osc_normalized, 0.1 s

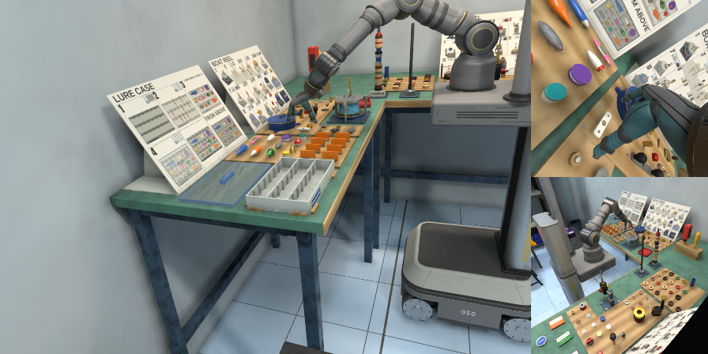R 583 244 847, 0 -18 -98, 100 1 -1, 61, tips 13 -10 103, 13 89 104, 5 37 63. Base. Camera 167 1428 1223, 40 -82 -42, -91 -39 -11

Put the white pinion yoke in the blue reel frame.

[-0.007, 0.000, -0.016, 0.000, 0.000, 0.000, -0.41, 0.001, 0.030, 0.006, -0.005, -0.032, 0.005, 0.000, 0.000, 0.000, 0.000, 0.000, 0.000]
